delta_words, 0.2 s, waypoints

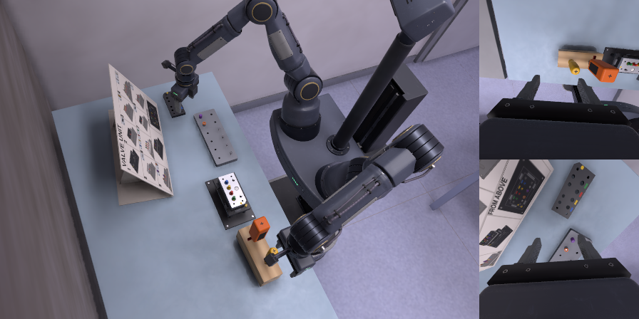R -56 1224 932, 0 100 0, 52 0 85, 74. L 264 1065 300, 0 100 1, -42 0 91, 76. Base. Camera 1349, 11 86 49, 99 -12 0

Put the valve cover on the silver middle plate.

R left 14 down 8 away 22 cw 10 L right 0 B500500500
